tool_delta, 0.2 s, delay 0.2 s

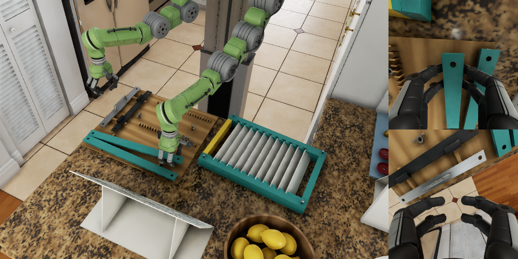R -366 940 1133, 0 100 0, -78 0 -62, 27, tips 18 -21 130, 18 22 131, -18 22 131, -18 -21 131. L -60 1017 815, 0 100 1, -40 1 -92, 24, tips 18 20 147, 18 -20 146, -18 -20 147, -18 20 146. Base. Camera 1053, 2 72 69, 100 -3 0

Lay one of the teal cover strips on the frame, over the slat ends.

R500500500500500500499t500500500i500500500m500500500r500500500 L500500506500500500508t500505500i500495500m500495500r500505500 B500500500
